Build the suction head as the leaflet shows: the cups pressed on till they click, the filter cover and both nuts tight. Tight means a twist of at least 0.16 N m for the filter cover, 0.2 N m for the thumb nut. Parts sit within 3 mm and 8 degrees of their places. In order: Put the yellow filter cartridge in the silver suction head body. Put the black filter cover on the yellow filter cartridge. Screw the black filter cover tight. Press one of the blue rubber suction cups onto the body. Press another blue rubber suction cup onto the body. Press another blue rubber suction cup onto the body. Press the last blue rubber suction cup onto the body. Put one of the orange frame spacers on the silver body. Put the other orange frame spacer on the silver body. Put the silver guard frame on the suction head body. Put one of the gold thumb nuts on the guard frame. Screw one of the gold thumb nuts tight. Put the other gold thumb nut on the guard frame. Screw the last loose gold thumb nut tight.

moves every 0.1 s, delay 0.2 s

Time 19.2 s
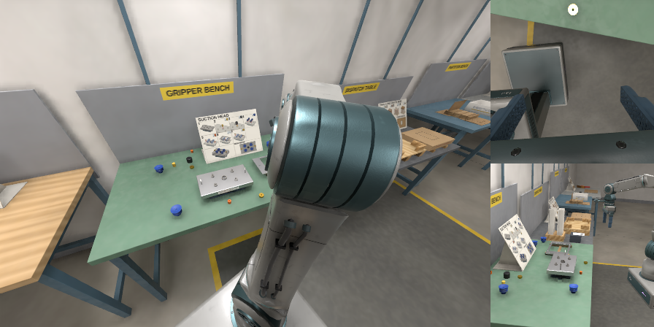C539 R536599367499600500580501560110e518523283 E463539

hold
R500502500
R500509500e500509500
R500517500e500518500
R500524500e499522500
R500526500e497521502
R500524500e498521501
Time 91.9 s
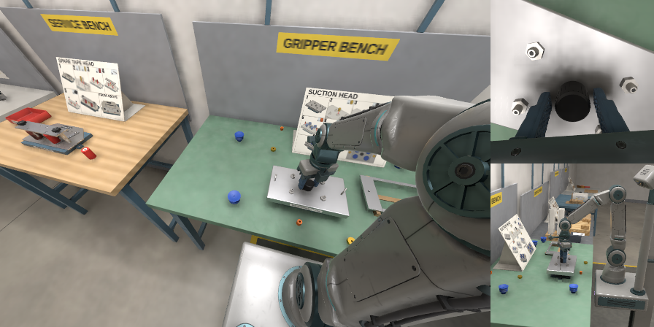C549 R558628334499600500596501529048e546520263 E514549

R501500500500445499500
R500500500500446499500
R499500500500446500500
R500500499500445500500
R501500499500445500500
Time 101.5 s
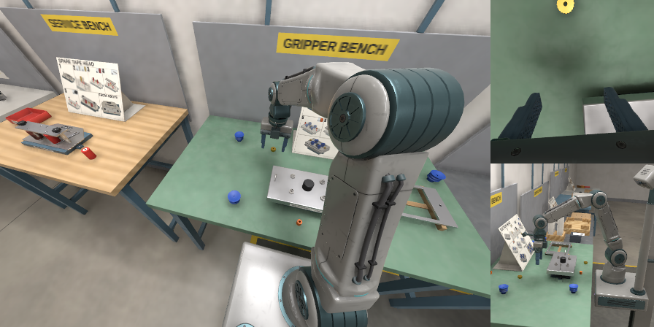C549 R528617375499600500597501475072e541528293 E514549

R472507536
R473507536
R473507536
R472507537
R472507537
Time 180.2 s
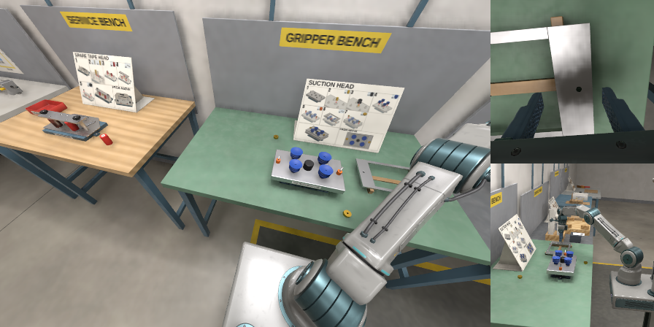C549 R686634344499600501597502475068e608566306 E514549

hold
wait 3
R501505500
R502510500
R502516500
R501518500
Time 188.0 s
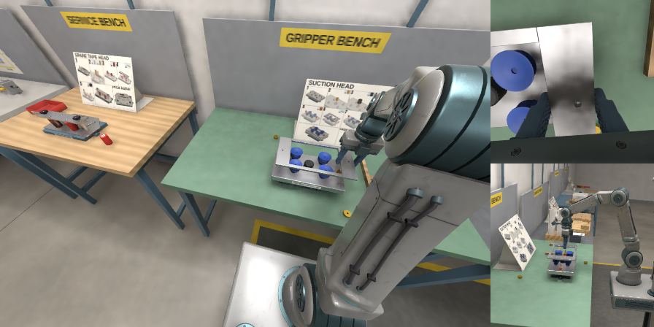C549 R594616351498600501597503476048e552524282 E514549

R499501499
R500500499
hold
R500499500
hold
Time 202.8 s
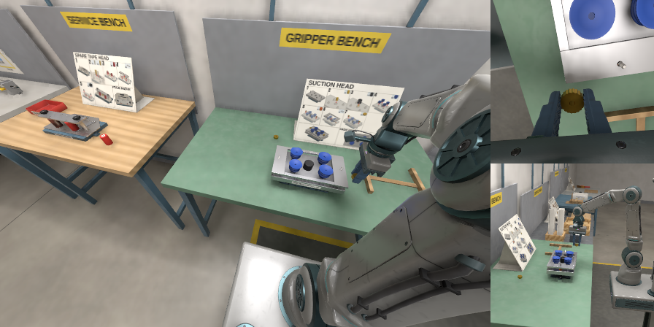C549 R594612333499600499528501596025e550520265 E514549

R500498515500482500500
R500498515501482500500
R500499514501482500500
R500502513500482499500
R500504511500481499500
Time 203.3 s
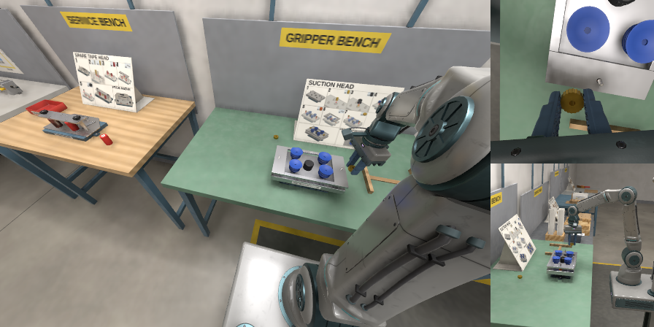C549 R594611340499600499497501600025e551521271 E514549

R501504511500481500500
R501505511500482500500e499504514
R500506511500482500500
R499506509500482500500
R501506505500486500500
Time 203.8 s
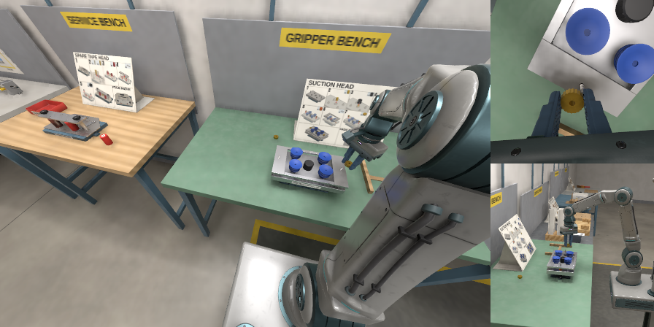C549 R594613347500600499463501593025e551522278 E514549

R501506502500491500500
R500505501
R500504500
R500503500
hold
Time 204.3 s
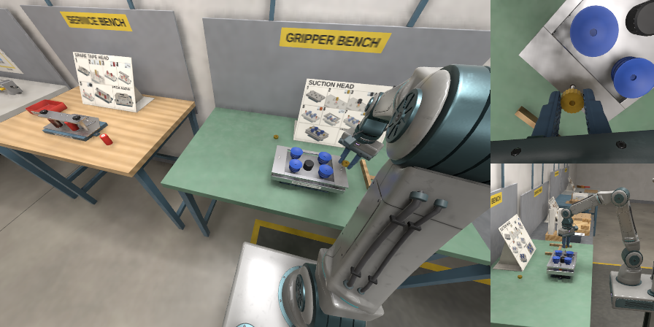C549 R594616350501600499441501581025e552523281 E514549

hold
R500500500
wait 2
R500501500
R499502500
R499502500
R500502500
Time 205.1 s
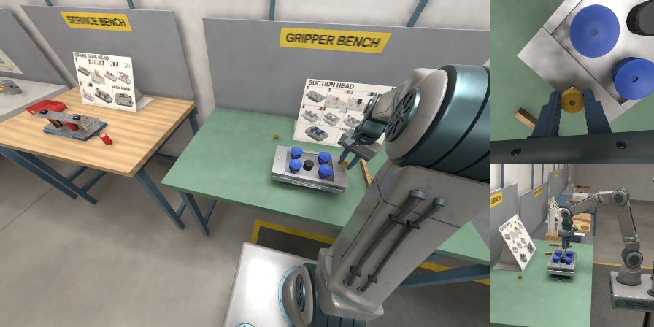C549 R594617350501600499442501581025e552524282 E514549

R501503500
R500503501
R500502501
R500502500
R500502500
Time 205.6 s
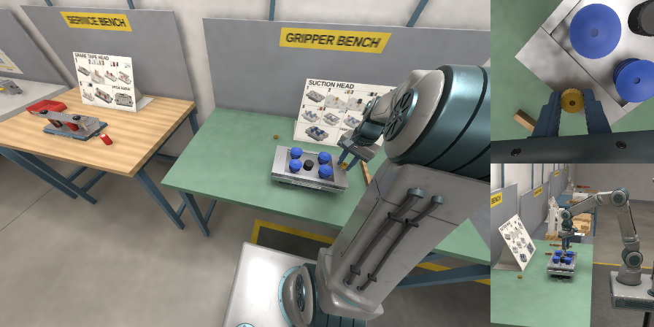C549 R594619350501600499442501581025e552524282 E514549

R500502500
R500502500
hold
hold
hold
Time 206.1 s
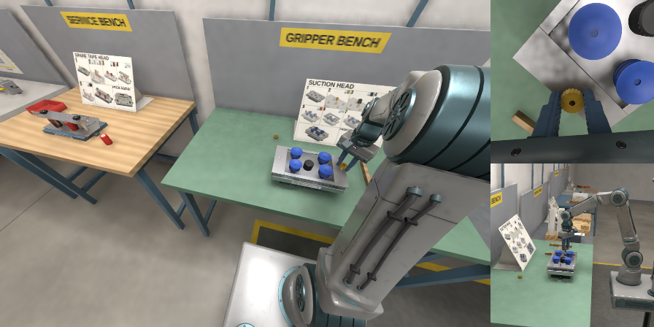C549 R594620350501600499442501581025e552524283 E514549

hold
R500501500
R500502499
R500503499
R500502500
R500502500
R500502500
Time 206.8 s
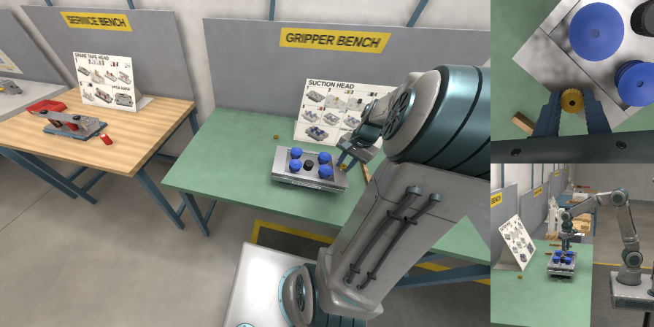C549 R594621350501600499442501581025e552524283 E514549

hold
R500501499
hold
hold
hold
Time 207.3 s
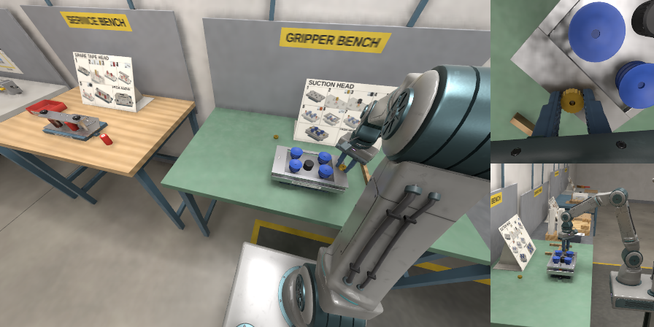C549 R594622350501600499442501581025e552524283 E514549

R500501500
R500502500500502500500
R500502500500512500500
R500502500500524500500
R500502500500531500500
R500502500500532500500
R500502500500532500500
R500502500500532500500
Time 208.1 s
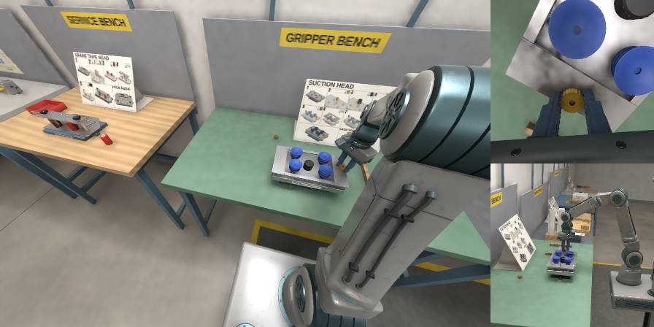C549 R594622350500600499468501595025e552524284 E514549

R500502500500532500500
R500502500500532500500
R500502500500532500500
R500502500500532500500
R500502500500532500500e494501504
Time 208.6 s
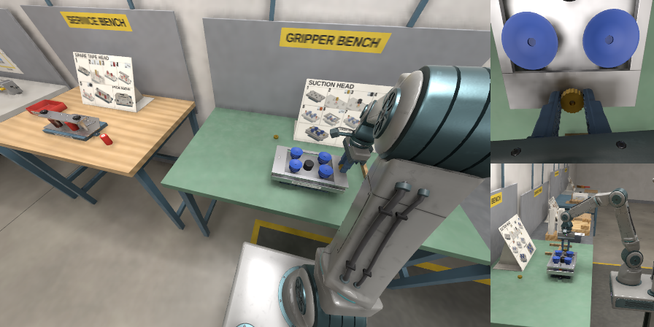C549 R594622351500600499525501597025e550525285 E514549

R500502500500532500500
R500502500500532500500
R500501500500532500500
R500502500500532500500
R500502500500532500500
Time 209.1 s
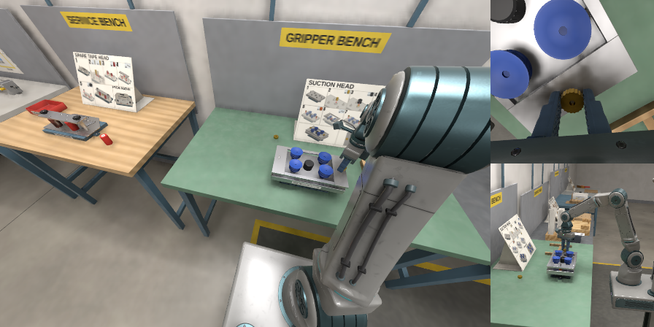C549 R594622351499600499574501567025e548525287 E514549

R500502500500532500500
R500502500500532500500
R500502500500532500500e493502505
R500502500500532500500
R500501500500532500500
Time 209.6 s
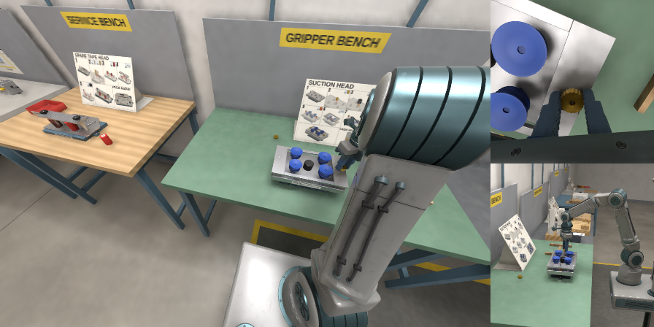C549 R594622351499600500599501515025e546525288 E514549

R499501500500532500500
R499501500500532500500
R499501500500530500500
R499501500500519500500
hold
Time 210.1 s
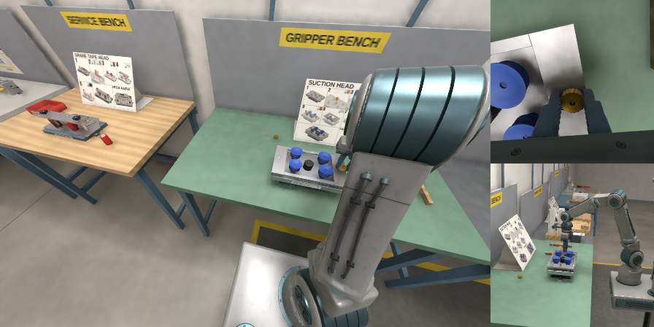C549 R594622351499600501591501458025e543526290 E514549

hold
R499501500500514500500e494502504
R500501500500528500500
R500501500500533500500
R500501500500534500500
